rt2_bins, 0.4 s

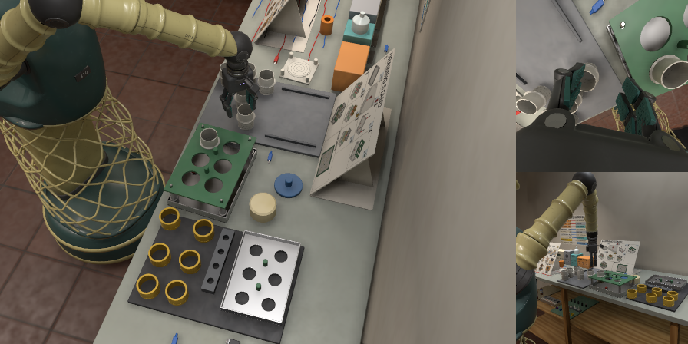R 669 188 147, -1 0 -100, -52 -86 1, 65. Camera 1346 -692 1354, -33 48 -82, 83 56 -1

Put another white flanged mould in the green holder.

0 130 152 103 128 128 128 107
